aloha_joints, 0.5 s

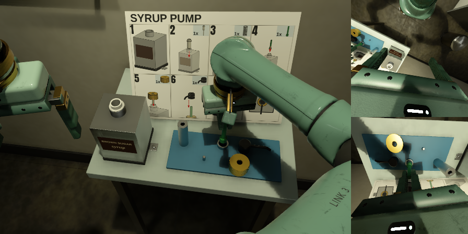R joints 64 59 -65 92 106 -104 63, 487 -374 106, 0 0 -100, 0 100 0, 10. L joints 125 7 -96 105 -92 97 -115, 347 -39 337, 0 0 -100, 0 100 0, 110. Torso joints 334. Camera 74 -244 696, 61 -2 -79, -10 -99 -6
[2.188, 0.115, -1.684, 1.827, -1.614, 1.687, -2.009, 1.00, 1.111, 1.025, -1.139, 1.609, 1.851, -1.820, 1.102, 0.09, 0.334]

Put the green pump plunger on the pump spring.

[2.188, 0.116, -1.684, 1.828, -1.614, 1.687, -2.009, 1.00, 1.274, 1.051, -1.151, 1.686, 2.041, -2.014, 1.254, 0.07, 0.334]
